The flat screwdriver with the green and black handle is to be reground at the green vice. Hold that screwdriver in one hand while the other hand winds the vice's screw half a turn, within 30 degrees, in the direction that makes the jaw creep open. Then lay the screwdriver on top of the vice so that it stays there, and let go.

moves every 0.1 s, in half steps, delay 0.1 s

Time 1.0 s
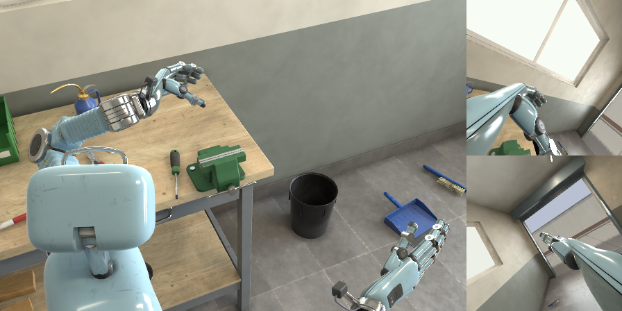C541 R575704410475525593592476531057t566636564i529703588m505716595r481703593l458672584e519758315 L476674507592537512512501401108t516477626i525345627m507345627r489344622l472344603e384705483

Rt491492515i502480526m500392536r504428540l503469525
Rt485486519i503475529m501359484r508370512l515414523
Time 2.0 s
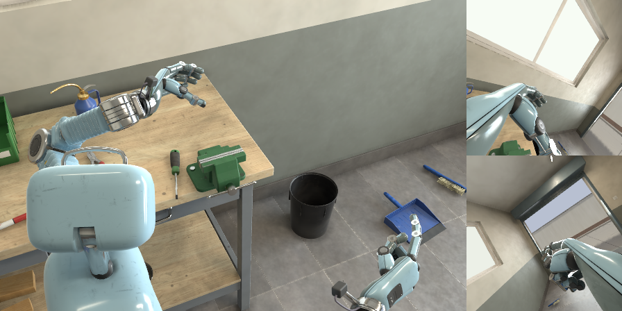C541 R575705411474525593592476532000t534619585i532667627m506563569r490558564l479557558e519758316 L476675507592539511511502401108t516475627i525349628m507348627r489348623l472347605e384706483

R482528556494490501500 L502526533518516523500t500488500i500512500m500512500r500512500l500511499
R481532560496488502500 L502528533519518524500t500490499i500512500m500512500r500512500l500511499
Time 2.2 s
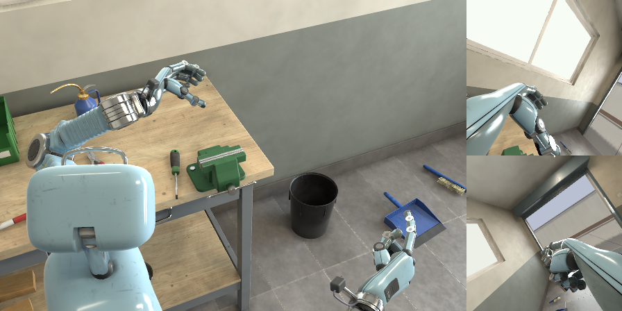C541 R574706414472526592591477534000t534619586i532667627m506563569r490558563l478557557e520758318 L476676509590543509507507400097t516469628i525356627m507356627r489355622l472353607e382709481

R481532560493488502500 L500532531521518525500t500492499i500511500m500511500r500511500l500510499
R479532560493488502500 L498536530521518525500t500493499i500505500m500505500r500505500l500505500
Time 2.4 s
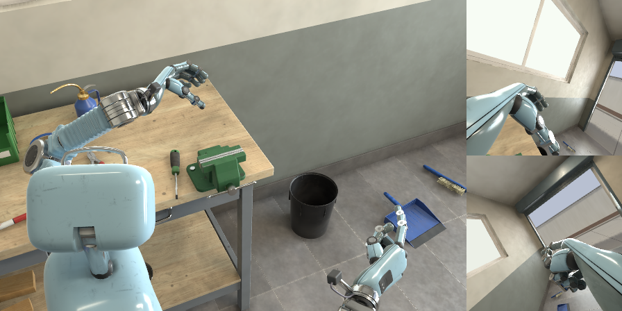C541 R571711423467528590589478540000t534619586i532667627m506563569r490558563l478557556e520759321 L476681514585553506497516401080t516462629i525366627m506366627r489365622l472363606e380713479

R475534558493488502500 L496540530521518525500t500491500i500503500m500504500r500503500l500503500
R474532556494488501500 L494542526521518525500t500496500m500502500e475514474
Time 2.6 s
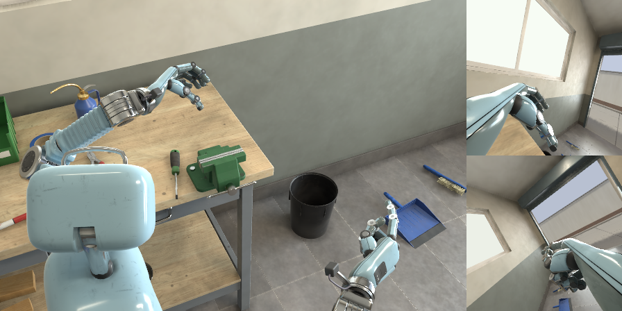C541 R569713428463530588588480543000t534619586i532667627m506563569r490558563l478557556e521758324 L476684516581559505491522403072t516458628i525371627m506370627r489370622l472368606e377716477

R473532558494488501500 L492544525521516525500t500496500
R471532557493488502500 L491546524521516525500t500499500i500502500m500501500
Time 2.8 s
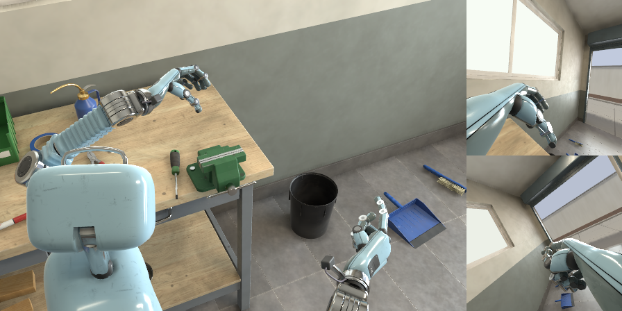C541 R566718436458532585585481549000t534619586i532667627m506563569r490558563l478557556e521758328 L475690520574568505479529407064t516453628i525372627m506372627r489371622l472369606e374718474

R470534555493488502500 L491548524518518525500t500495500i500504500m500502500
R468534554494488501500 L489550522518518525500t500498500i500501500m500501500
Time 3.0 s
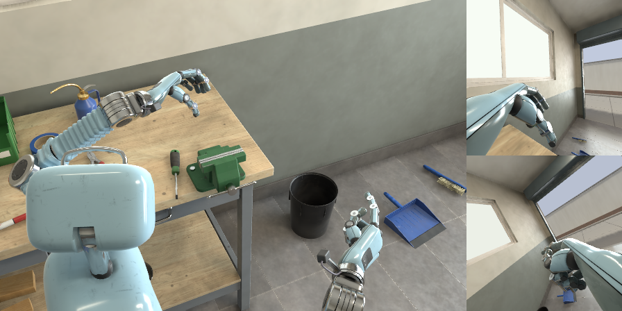C541 R562722442454534582583483554000t534619586i532667627m506563569r490558563l478557556e521758331 L474695523567574506470534411063t516452628i525372627m506373627r489371622l472369606e372719472

R466532553494490501500 L489552519521518525500i500499500m500499500
R465532551493490502500 L487554518521518525500
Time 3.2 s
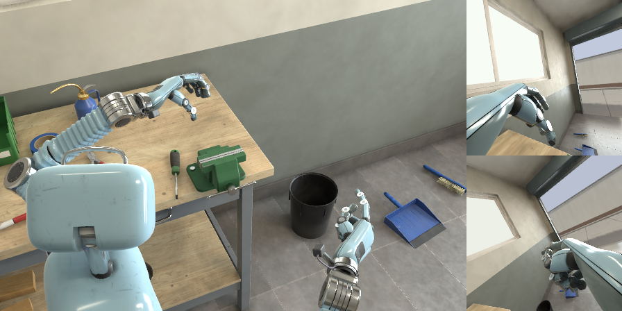C541 R559725447451535580581485557000t534619586i532667627m506563569r490558563l478557556e521758334 L473700525562578506463536414059t516450628i525375627m506374627r489371622l472369606e369720470

R463534550493488502500 L486554517519516524500
R462532552493486502500 L484554516519516524500
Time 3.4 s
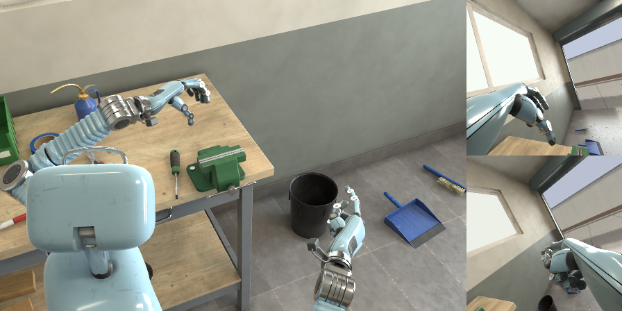C541 R556729452447537577578486560000t534619586i532667627m506563569r490558563l478557556e521758338 L472706528554584509453539420060t516450628i525373627m506373627r489371622l472369606e367720467

R462532549493488502500 L483556514519518527500e482482485
R460532548494488501500 L483556514519518527500e480474486
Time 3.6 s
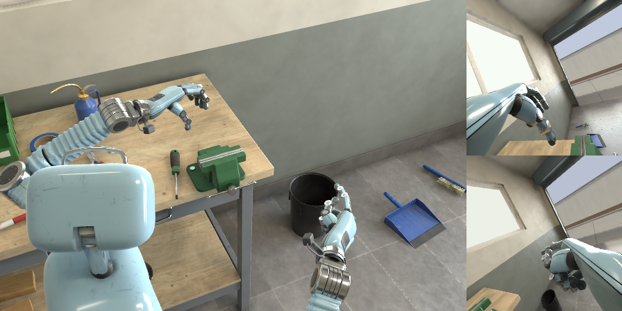C541 R551732458443538573575488565000t534619586i532667627m506563569r490558563l478557556e521757341 L470712530547587512445540427061t516450628i525373627m506372627r489371622l472369606e365719465

R458532548494488501500 L481556513519518527500
R456532547493486502500 L478556513519518527500
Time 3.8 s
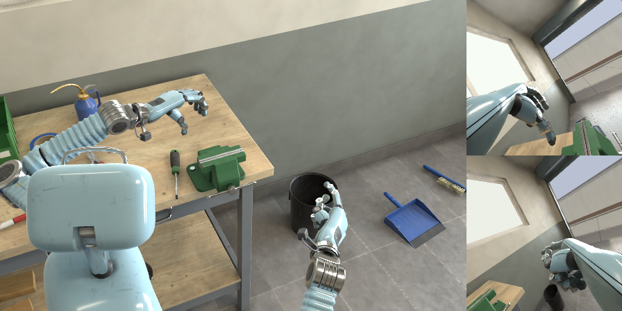C541 R546737465439540568571491569000t534619586i532667627m506563569r490558563l478557556e520757345 L467720532537591517434539436061t516450628i525373627m506372627r489371622l472369606e363716464

R456532544492486501500e511482522 L478556513521516525500e495506493
R454532543492488501500e517476520 L478556513521516525500e501518496
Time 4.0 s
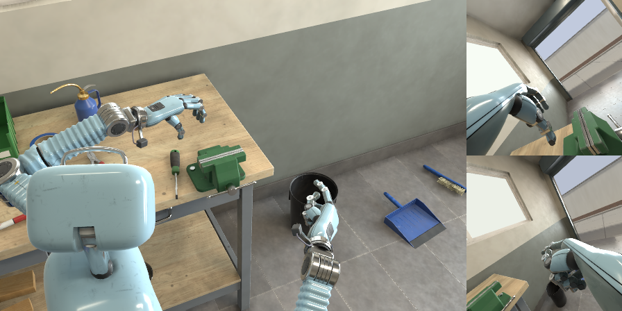C541 R541741470435541564568493573000t534619586i532667627m506563569r490558563l478557556e520756348 L464727534529593521426536444061t516450628i525373627m506372627r489371622l472369606e362714463

R455534541493488502500e517474520 L478554513519518527500e500508497
R453534541493486502500e515474526 L477554512519518527500e497496497
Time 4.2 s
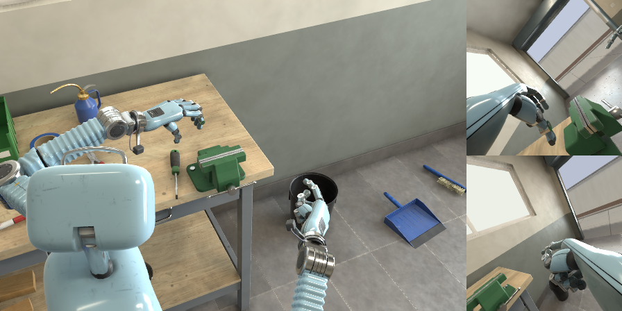C541 R536744475432543559564496577000t534619586i532667627m506563569r490558563l478557556e522754350 L462733536522594528419533451061t516450628i525373627m506372627r489371622l472369606e362716462

R451534540493486502500e517470527 L475554511519518527500
R451532537493486502500e511472530 L474554512519518527500
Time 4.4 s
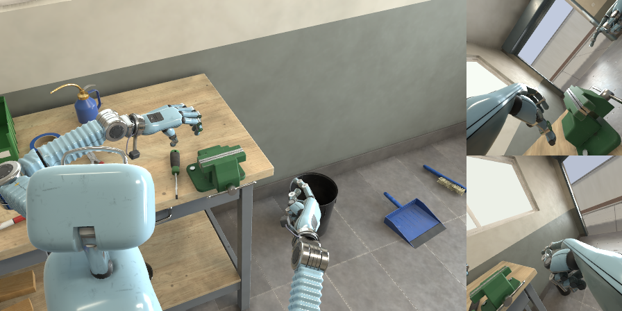C541 R532747478429543556561498579000t534619586i532667627m506563569r490558563l478557556e523751353 L460737537517593532414530457061t516450628i525373627m506372627r489371622l472369606e362716462

R456530534492486501500 L473552514519518527500
R459528531492486501500 L473552514519518524500
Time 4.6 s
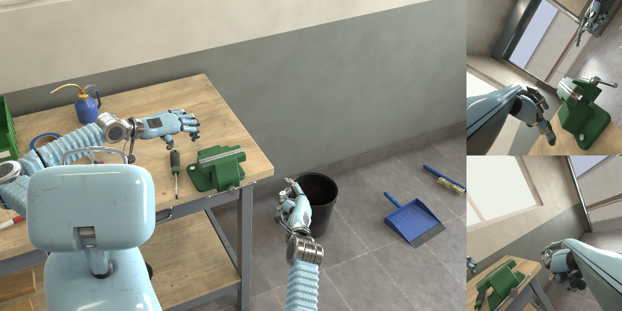C541 R526751483426544550556500583000t534619586i532667627m506563569r490558563l478557556e525748356 L457743539510592538409524466061t516450628i525373627m506372627r489371622l472369606e361715462

R460526526494488501500 L473548514519516524500
R465522523494490501500 L476542514518514523500
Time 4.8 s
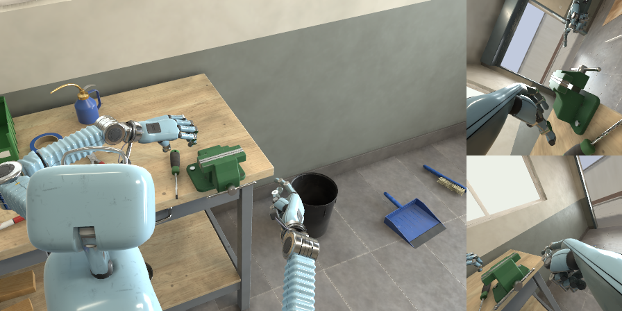C541 R520755487422545543550504586000t534619586i532667627m506563569r490558563l478557556e524746361 L453751541503589546404516476061t516450628i525373627m506372627r489371622l472369606e362716462

R471518520494492501500 L480534509515514520500
R476516516497494500500 L484528507510510516500
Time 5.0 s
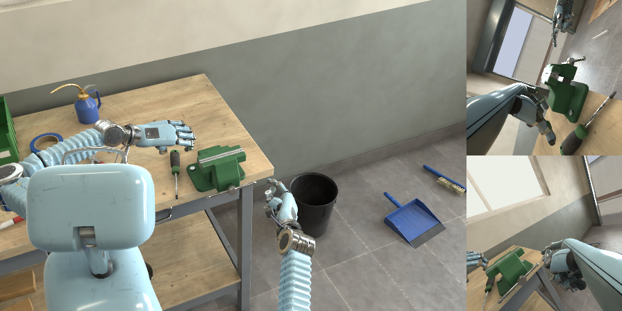C541 R516758489420546539547506588000t534619586i532667627m506563569r490558563l478557556e522746364 L450755543498585552402509482061t516450628i525373627m506372627r489371622l472369606e362717462

R478514513497494500500 L486524507510508513500
R485508508 L492514504506506508500
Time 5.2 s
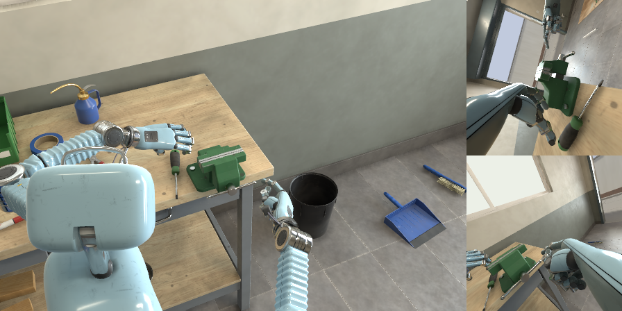C541 R513760491419546537544507589000t534619586i532667627m506563569r490558563l478557556e521745367 L448759544495583556401503486061t516450628i525373627m506372627r489371622l472369606e362718462

L497506500
R498500499500500500500 L498500499
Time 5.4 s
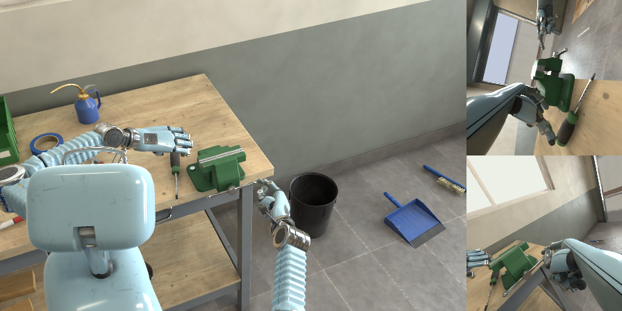C541 R511761492418546535543508590000t534619586i532667627m506563569r490558563l478557556e520745368 L447760545494581558401501489061t516450628i525373627m506372627r489371622l472369606e362719462

hold
hold
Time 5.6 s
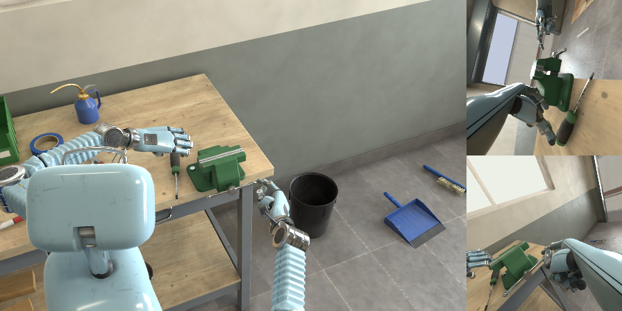C541 R511761493418546535543508590000t534619586i532667627m506563569r490558563l478557556e520745368 L447761545494581558401500489061t516450628i525373627m506372627r489371622l472369606e362719462

hold
L503514497t500495500i500505500m500505500r500507500l500505500
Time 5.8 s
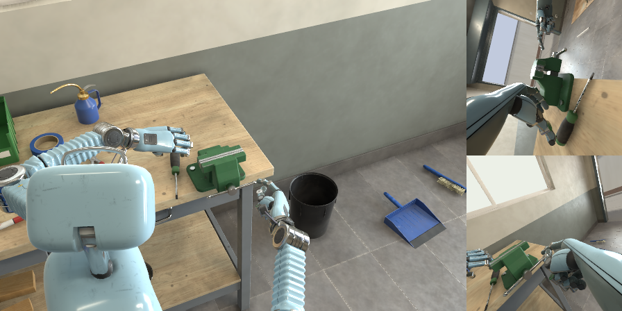C541 R511761492418546535543508590000t534619586i532667627m506563569r490558563l478557556e520745368 L446761545494581558401500489061t516450628i525373627m506372627r489371622l472369606e362719462

L505530497r500510500
L505536497502498501500t500495500i500505500m500505500r500505500l500505500
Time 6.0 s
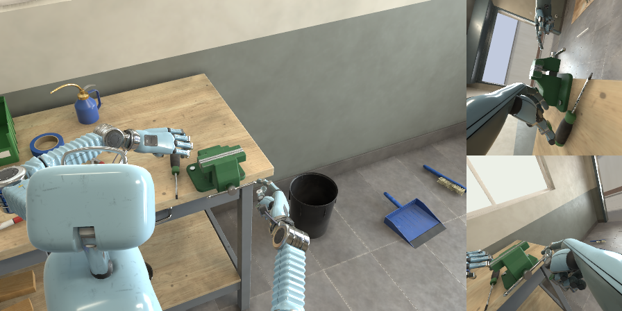C541 R511761492418546535543508590000t534619586i532667627m506563569r490558563l478557556e520745368 L447762545494581558401500489059t516449628i525374627m506373627r489373622l472370606e362719462

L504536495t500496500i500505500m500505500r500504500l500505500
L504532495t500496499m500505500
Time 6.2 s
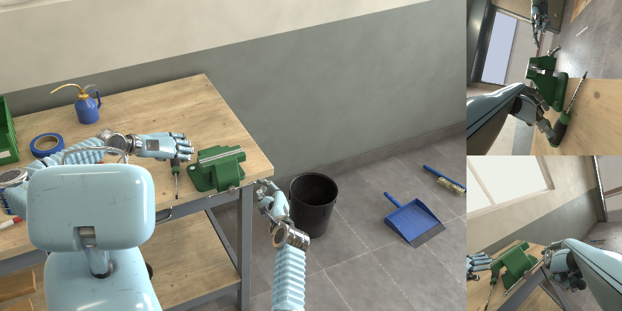C541 R511761492418546535543508590000t534619586i532667627m506563569r490558563l478557556e520745368 L447766545493581558401500488051t516445628i525378627m506377627r489379622l472374606e363721462

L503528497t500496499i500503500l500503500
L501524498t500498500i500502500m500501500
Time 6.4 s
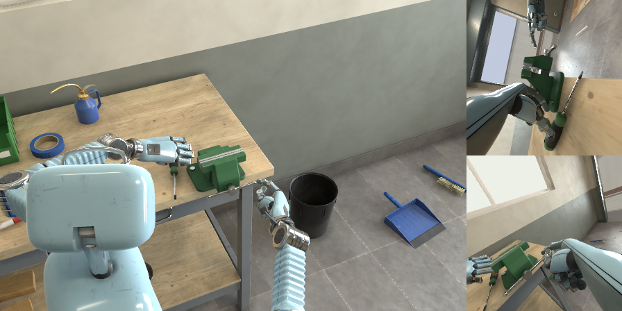C541 R511761492418546535543508590000t534619586i532667627m506563569r490558563l478557556e520745368 L448771544493581559401500488044t516442627i525381627m506381627r489381622l472378606e363723462

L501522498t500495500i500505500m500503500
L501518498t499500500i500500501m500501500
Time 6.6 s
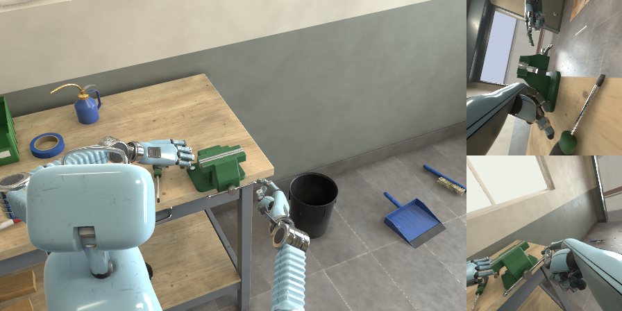C541 R511761492418546535543508590000t534619586i532667627m506563569r490558563l478557556e520745368 L448773544493581558401500488042t516440627i525382627m506382627r489381622l472379606e364724462

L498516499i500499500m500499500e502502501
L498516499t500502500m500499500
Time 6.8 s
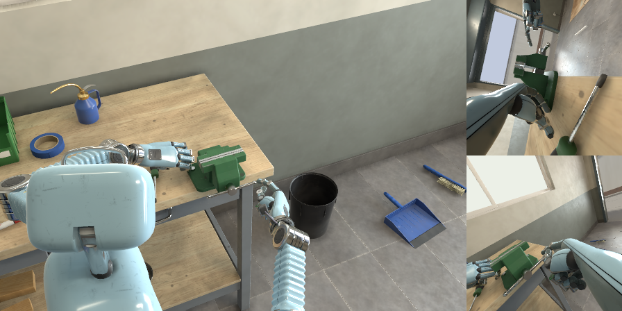C541 R511761492418546535543508590000t534619586i532667627m506563569r490558563l478557556e520745368 L448775544493581559401500488038t516438627i525384628m506383627r489381622l472379606e364726461

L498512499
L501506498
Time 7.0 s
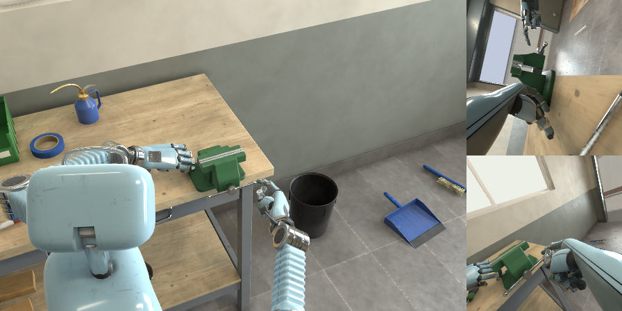C541 R511761492418546535543508590000t534619586i532667627m506563569r490558563l478557556e520745368 L448777544493581559401500488041t516440627i525383627m506382627r489381622l472379606e364726462

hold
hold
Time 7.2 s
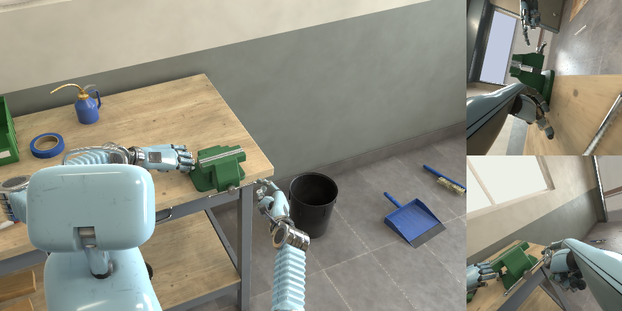C541 R511761492418546535543508590000t534619586i532667627m506563569r490558563l478557556e520745368 L448777544493581559401500488041t516440627i525383627m506382627r489381622l472379606e365726461

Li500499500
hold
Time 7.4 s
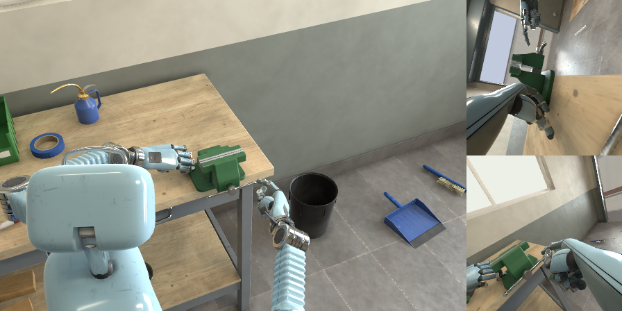C541 R511761492418546535543508590000t534619586i532667627m506563569r490558563l478557556e520745368 L448778544493581559401500488041t516440627i525383627m506382627r489381622l472379606e365726461

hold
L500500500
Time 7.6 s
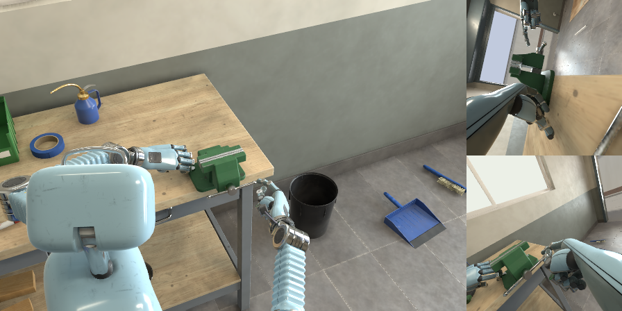C541 R511761492418546535543508590000t534619586i532667627m506563569r490558563l478557556e520745368 L448778544493581559401500488041t516440627i524383627m506382627r489381622l472379606e365726461

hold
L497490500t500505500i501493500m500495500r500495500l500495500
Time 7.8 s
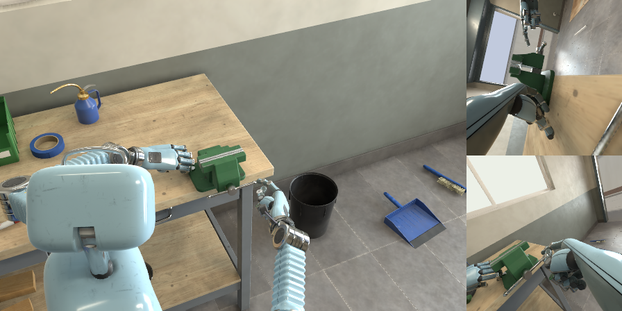C541 R511761492418546535543508590000t534619586i532667627m506563569r490558563l478557556e520745368 L448778544493581558401500488041t516440627i524383627m506382627r489381622l472379606e365726461

L492464501i501492500
L479438501i500495500
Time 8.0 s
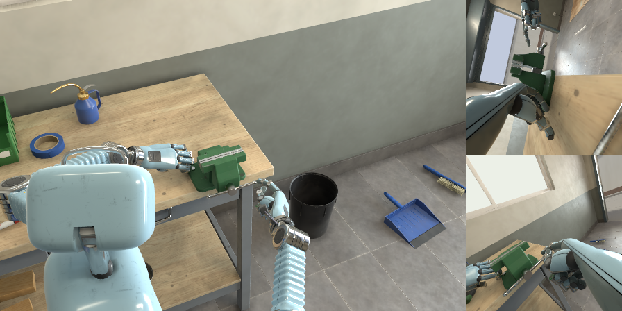C541 R511761492418546535543508590000t534619586i532667627m506563569r490558563l478557556e520745368 L447776544493581558401500488047t516442627i525379627m506380627r489379622l472376606e364726461

L460426501503498500500i499500500
L441434505507498501500i500502500
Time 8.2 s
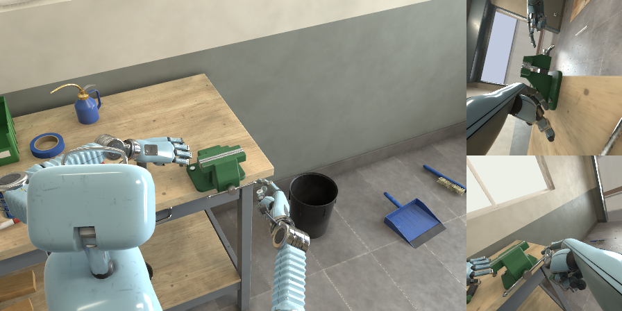C541 R511761492418546535543508590000t534619586i532667627m506563569r490558563l478557556e520745368 L445768544493581559401500488051t516444628i525376627m506377627r489376622l472374606e363723461

L418462507512498502500
R501500498 L408492507513498503500
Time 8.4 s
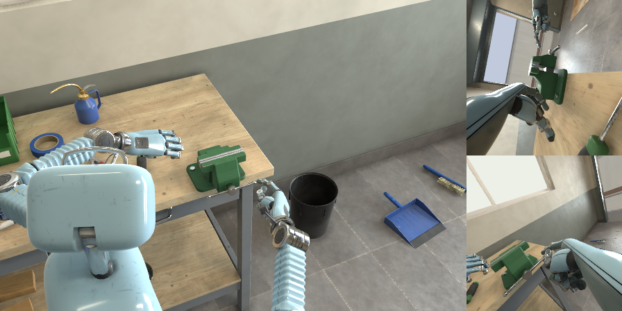C541 R511761492418546535543508590000t534619586i532667627m506563569r490558563l478557556e520745368 L437762545493579561401500488050t516444628i525377627m506377627r489376622l472374606e360721457

L417518506512498502500
L438534506510498501500
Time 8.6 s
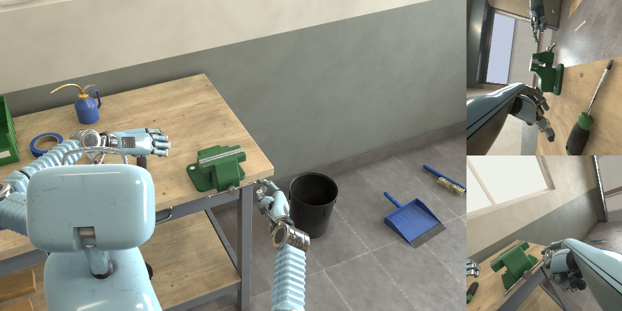C541 R511761492418546535543508590000t534619586i532667627m506563569r490558563l478557556e520745368 L427762546491576565401500487050t516444628i525377627m506377627r489376622l472374606e357723452

L468546504
R500498500 L489550501e506522492
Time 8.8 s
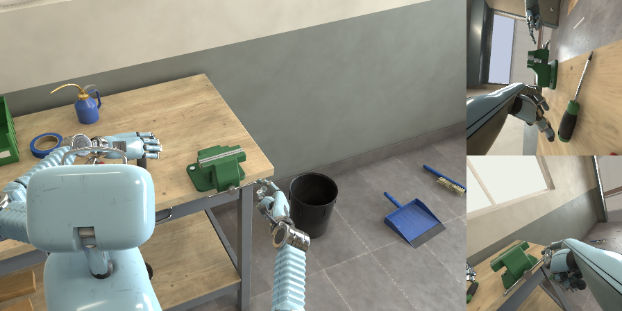C541 R511761492418546535543508590000t534619586i532667627m506563569r490558563l478557556e520745368 L421766547491573567401501487050t516444628i525377627m506377627r489376622l472374606e356728448

L498544499e507516498
L498536499e508520496
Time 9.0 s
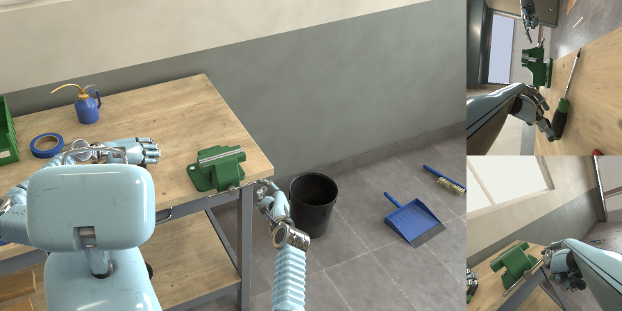C541 R511761492418546535543508590000t534619586i532667627m506563569r490558563l478557556e520745368 L421772547491573567401500487050t516444628i525377627m506377627r489376622l472374606e357731447

L500528500
L501522498
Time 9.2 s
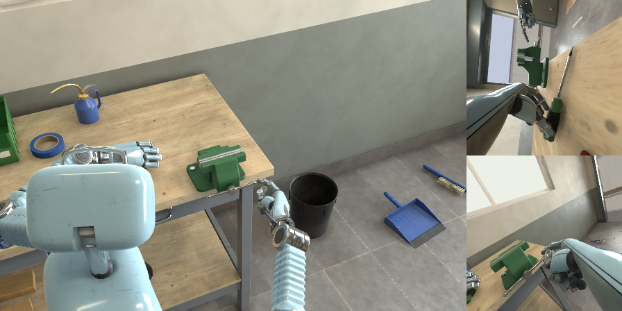C541 R511761492418546535543508590000t534619586i532667627m506563569r490558563l478557556e520745368 L421775547491573567401500486050t516444628i525377627m506377627r489376622l472374606e358734446

hold
hold
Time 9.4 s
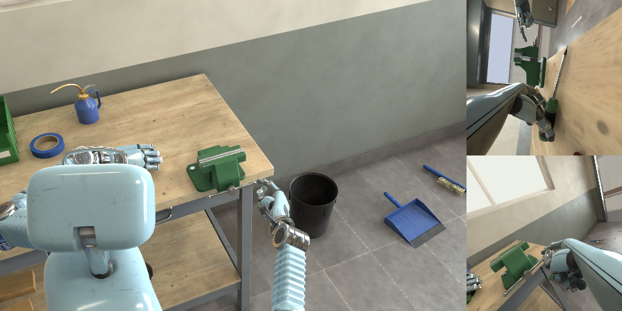C541 R511761492418546535543508590000t534619586i532667627m506563569r490558563l478557556e520745368 L421777547491573567401500486050t516444628i525377627m506377627r489376622l472374606e359735446

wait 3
L498498499
hold
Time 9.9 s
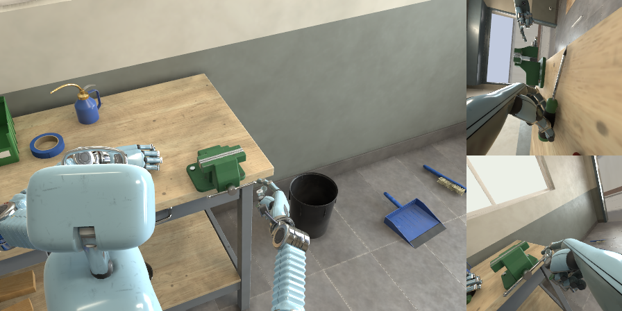C541 R511761492418546535543508590000t534619586i532667627m506563569r490558563l478557556e520745368 L421777547491573567401500486050t516444628i525377627m506377627r489376622l472374606e359735446

hold
Lt500498500i500503500m500502500r500502500l500503500
Lt500495500i500505500m500505500r500505500l500505500
Li500505500l500505500
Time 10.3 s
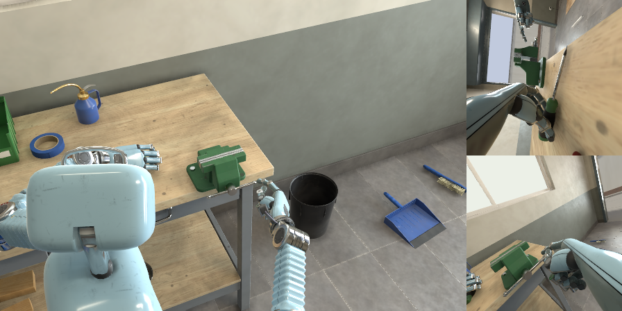C541 R511761492418546535543508590000t534619586i532667627m506563569r490558563l478557556e520745368 L421777547491573567401500486049t516444628i525378627m506378627r489377622l472374606e359735446

Lt500496499i500505500m500505500r500505500l500505500
Lt500497499i500505500m500505500r500505500l500505500
